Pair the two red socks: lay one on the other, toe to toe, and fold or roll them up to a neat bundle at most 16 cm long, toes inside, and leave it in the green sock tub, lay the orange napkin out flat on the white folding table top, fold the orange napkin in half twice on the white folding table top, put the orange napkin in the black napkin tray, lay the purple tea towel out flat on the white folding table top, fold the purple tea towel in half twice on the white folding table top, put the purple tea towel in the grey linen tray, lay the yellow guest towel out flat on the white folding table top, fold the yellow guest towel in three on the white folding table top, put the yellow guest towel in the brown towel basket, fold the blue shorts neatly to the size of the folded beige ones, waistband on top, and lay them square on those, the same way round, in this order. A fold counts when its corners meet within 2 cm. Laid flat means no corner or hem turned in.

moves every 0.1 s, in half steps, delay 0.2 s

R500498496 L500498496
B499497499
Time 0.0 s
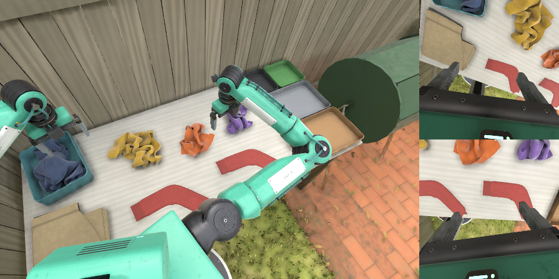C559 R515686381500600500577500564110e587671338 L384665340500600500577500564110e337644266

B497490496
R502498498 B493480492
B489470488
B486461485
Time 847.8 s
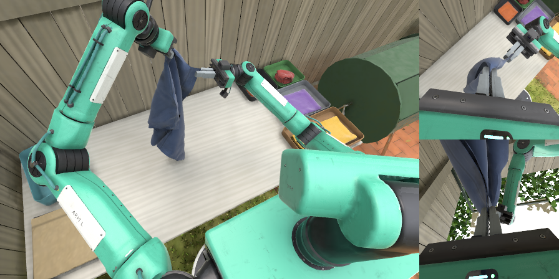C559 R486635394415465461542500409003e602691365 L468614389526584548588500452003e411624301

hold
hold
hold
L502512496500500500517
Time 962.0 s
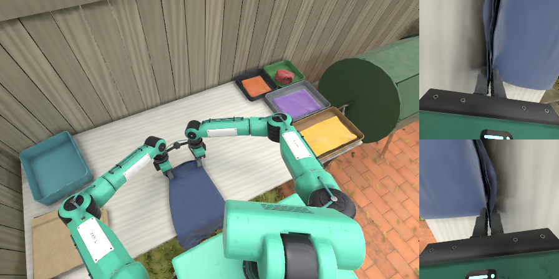C559 R486765372509594466458534584007e570689377 L452764355522594473542466416007e396688291

B522500500
B514500500
hold
hold
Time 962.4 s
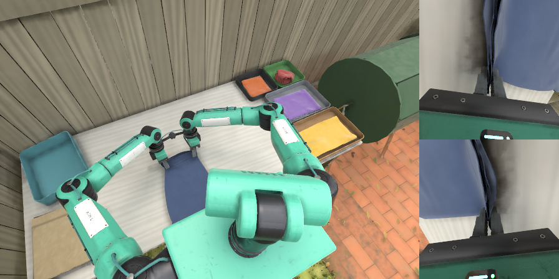C559 R480765384509594466458534584007e564689389 L446764367522594473542466416007e390688303

hold
hold
hold
hold
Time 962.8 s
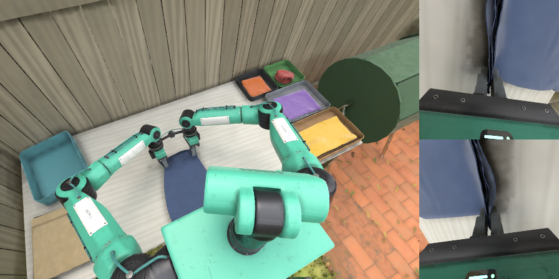C559 R479764385509594466458534584007e564689391 L446764368522594473542466416007e390688304

hold
hold
hold
hold
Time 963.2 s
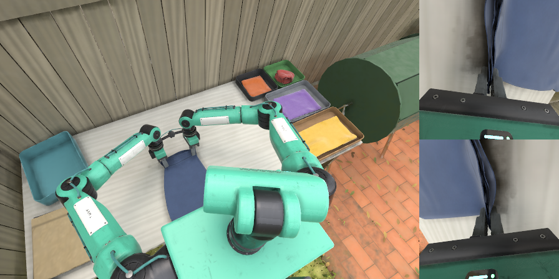C559 R479765385509594466458534584007e564689391 L446764368522594473542466416007e390688304

hold
hold
R494498514 L494498514
R485498530502500500500 L485498532502500500500
R481498538 L479498540
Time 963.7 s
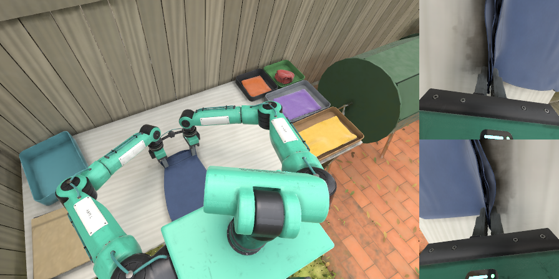C559 R479765385509594466458534584007e564689391 L446764368522594473542466416007e390688304

R481500538502500500500 L479498540502500502500
R481498538502500502500 L481496540
R483498538504502502500 L481496540504500502500
R483498536 L481496540
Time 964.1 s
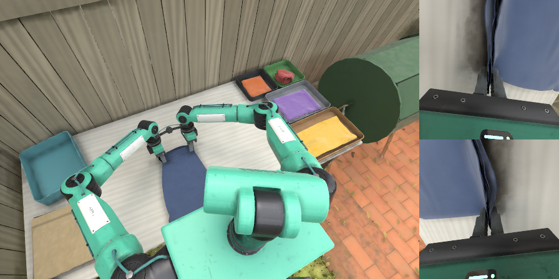C559 R475765393509594467458534584007e559689390 L442764376522594473542466415007e393688308

R481496538 L479498540502500502500
R479496538502500500500 L481498540502500502500
R479498538504500500500 L481498540504500502500e533492531
R481500536506500502500 L481498540506500502500
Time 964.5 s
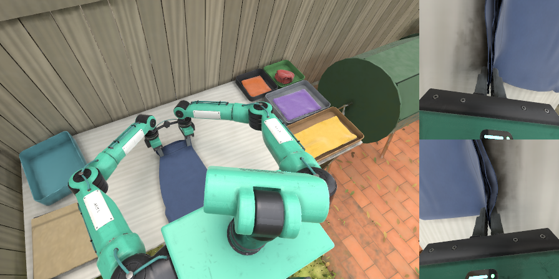C559 R471765401508594468458532585007e553689389 L438764384521594474542468415007e398688313

R483498538506500504500 L479498542506500504500
R483500540506500504500 L479500540506500504500
R481500542506500502500 L479498540506500504500
R481500540506500502500 L479498538508500504500
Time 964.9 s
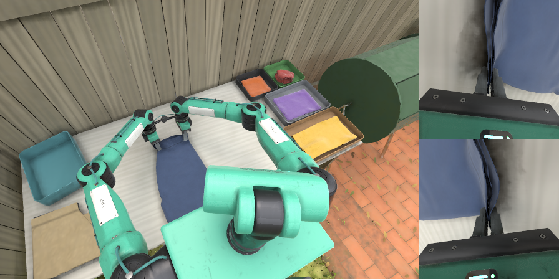C559 R467765409507595471458529586007e546688388 L433764394519595477542471414007e404686318

R481496540508500502500 L479498538508500504500
R481494540510500504500 L481496538508500504500
R483494538510500504500 L483494538508500504500
R481494538510500504500 L481494540510500504500
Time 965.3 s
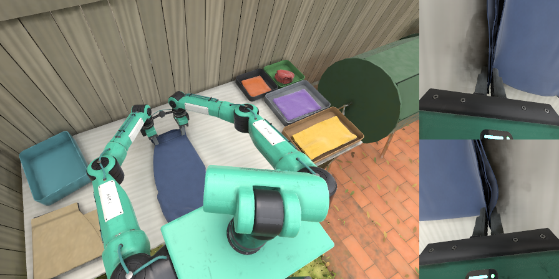C559 R463765419505597474457525587007e537687385 L429764402517597481543475413007e411686323

R483494536508500504500 L483494536510500504500
R490496522506500502500 L490494520
hold
hold
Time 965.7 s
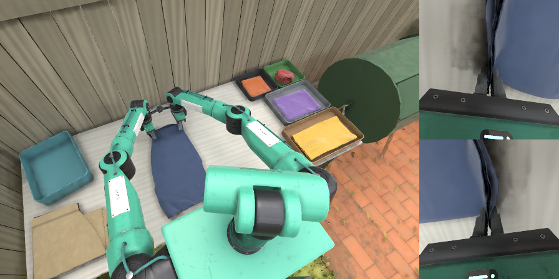C559 R459765427502598480457519588007e528686381 L425764411515598487543481412007e421685328

hold
hold
hold
R504496494
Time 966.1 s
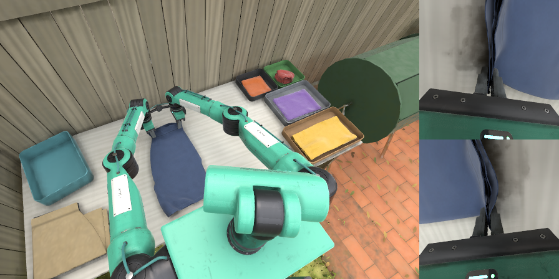C559 R458765429502598481457518588007e526685380 L424764412514598487543482412007e422685329

R506494492
hold
hold
hold
R506466484498500502500e528482521 L506464484500500502500
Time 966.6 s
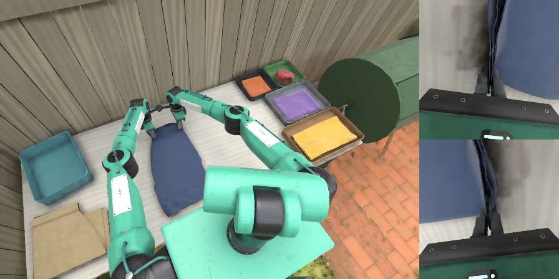C559 R458764428502598481457518588007e528685381 L424764412514598487543482412007e422685329

R513436474498500504500e561468539 L513434472498500504500e434466479
R519430470498500504500e563470535 L511428466498500504500e440460481
R515444466498500506500e546482521 L515440468498500504500e462468485
R513454466498500506500 L511448468498500504500
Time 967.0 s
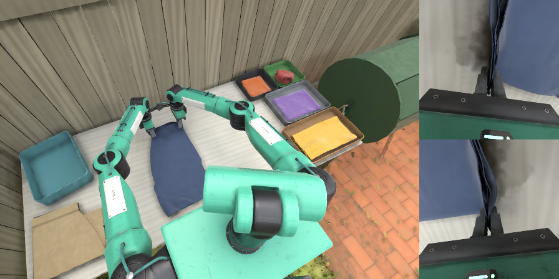C559 R459758426501598481457518588007e536682386 L425758410512598487543483412007e413681326

R511456468498500504500 L509450468498500504500
R513458462496500504500 L511448462496500504500
R515456456496500506500 L515446456496500504500
R517456452496500506500 L517444452496500506500
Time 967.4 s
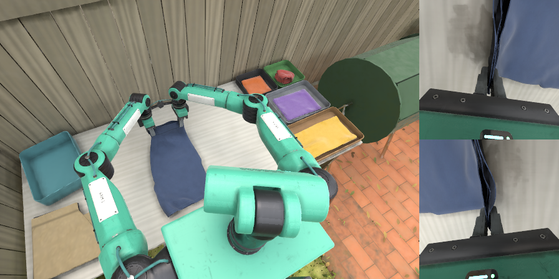C559 R462748419497598480456517588007e547678391 L428746404509599486544483412007e404675321

R517456450496500506500 L519444450498500506500
R517458448496500506500e540488509 L521448446496500506500e474470483
R519464446496500506500e540490507 L521452444496500506500e478470486
R521466446496500506500e538494505 L521454444496500506500
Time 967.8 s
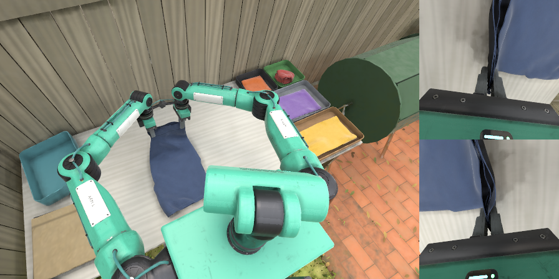C559 R465739410493597478455517588007e557676393 L431735394505599484545483412007e396669316

R521468444496500508500e538496503 L521456446496500506500
R521474442496500506500 L519464444496500504500
R521478442496500504500 L519470444496500504500
R521482442496500504500 L521474442496500504500
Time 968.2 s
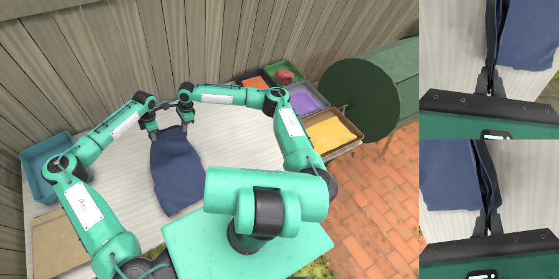C559 R469732399488596476454517587007e567673395 L435726383500598481546483413007e390663312

R519482448 L521476448498500504500
R513488466498498502500 L515484466
hold
L500498496
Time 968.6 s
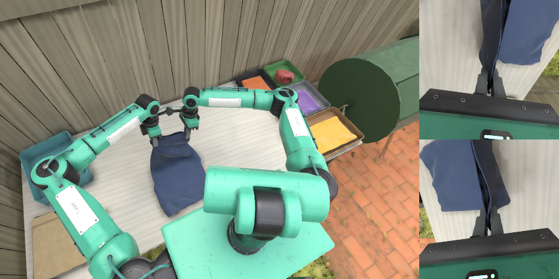C559 R473728387485595474454517587007e575673395 L440720372497598480546483413007e386660308

hold
hold
hold
L500496498
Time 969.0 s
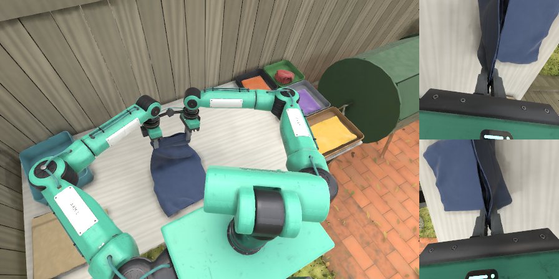C559 R474727386485595473453517587007e575674395 L440720370497598479546483413007e386660307

R500498498
R498498500 L500498500
hold
R500498498
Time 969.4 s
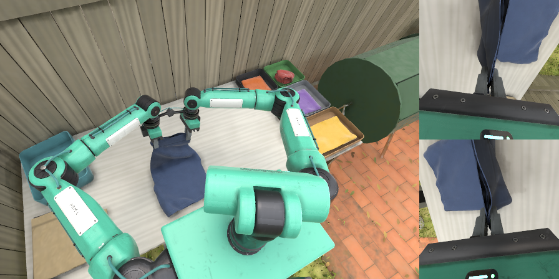C559 R474727386485595473453517587007e575674395 L440720370497598479546483413007e386660307

hold
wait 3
B498500500
B488500500
B472500499
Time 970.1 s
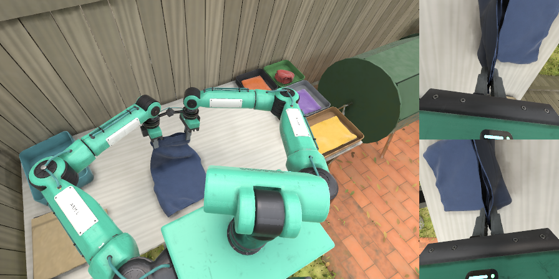C559 R474727386485595473453517587007e575674395 L440720371497598479546483413007e386660307

B457500499
B448500499
B445501499
B449501499
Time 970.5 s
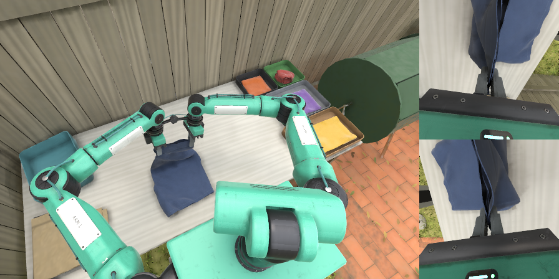C559 R480727374485595473453518587007e580673385 L446720359497598479546483413007e390660298

B457500499
B472500499
B487500500
hold
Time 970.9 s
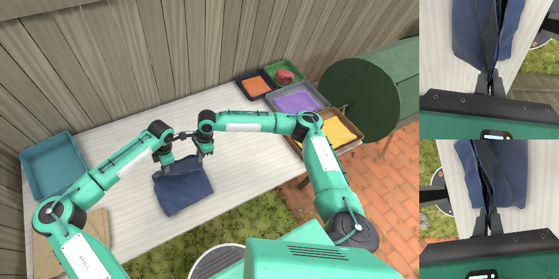C559 R489727356485595473454517587007e589674366 L456719340497598480546483413007e400660279

hold
hold
L504492492500500500500
hold
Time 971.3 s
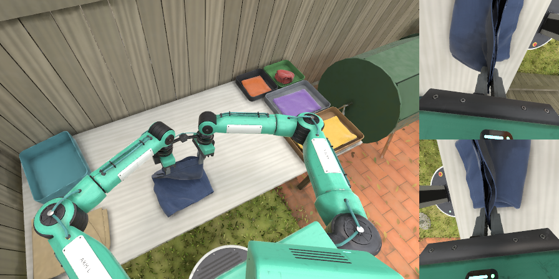C559 R489728356485595473454518587007e591674363 L456720340497598479546483413007e402660277

hold
hold
hold
hold
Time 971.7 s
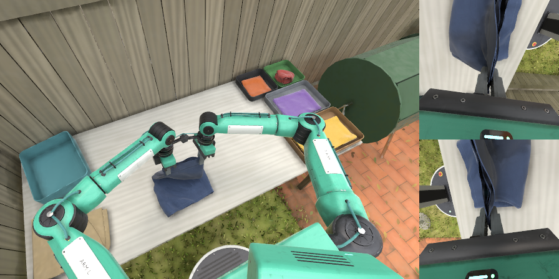C559 R490727355485595473454517587007e591674363 L456719339497598479546483413007e402660277

hold
hold
hold
hold
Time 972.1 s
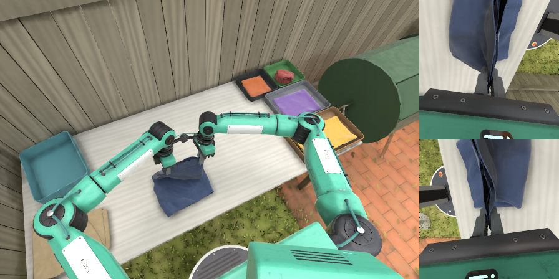C559 R490727355485595473454517587007e591674363 L456720339497598479546483413007e402660277

R508506488512502500500 L508514488512502500500
R518514478526504503500 L517528476526502503500
R523518472532504503500 L521534468532502503500
R523518472530504503500 L521534468530504501500
R523526468528502503500 L521542468528504503500
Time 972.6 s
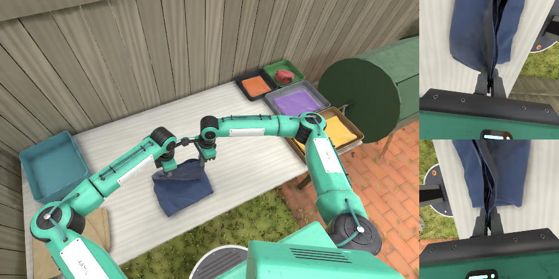C559 R491729353484597482455509589007e593673363 L458723337496599488545491411007e399661274

R525536465528502505500 L521546466528502505500
R527540461528502507500 L525552461530502507500
R527538459528502507500 L527550459528502507500
R525542459528502505500 L527552457528502505500
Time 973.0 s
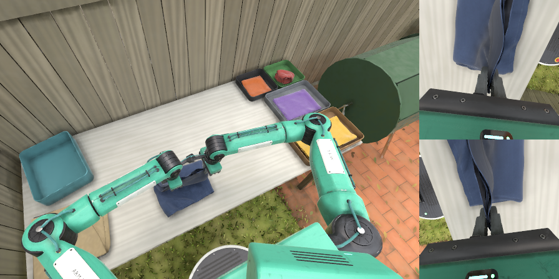C559 R496735346481598504457488590007e598674362 L462732331493599510543512411007e394667267

R523544462528500505500 L525552459526502505500e496538484
R521546462526500505500 L523554460526502505500
R521544462526500505500 L523552464526500505500
R519538468522500506500e490534492 L521546468522500506500
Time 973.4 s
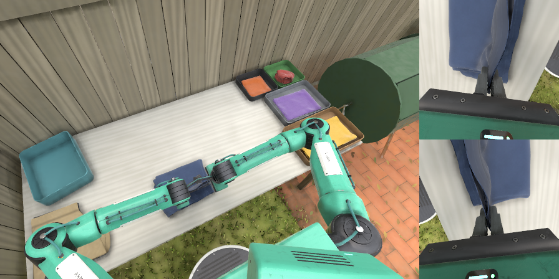C559 R501744338477594524459469585007e599680361 L468743322490595530541532414007e393674263

R515534474520500508500e494530490 L517538474520500508500
R514534478518500508500 L515536476518500508500
R514534478516500508500 L517532476516500508500
R508520486 L510520484510500504500
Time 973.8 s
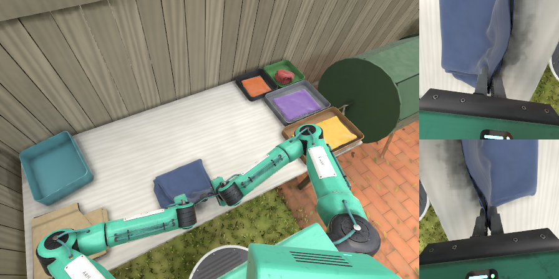C559 R505753332473588539461453579007e597688359 L472754316485588545539547421007e395685261

R504504494504500502500 L504506494504500502500
hold
hold
hold
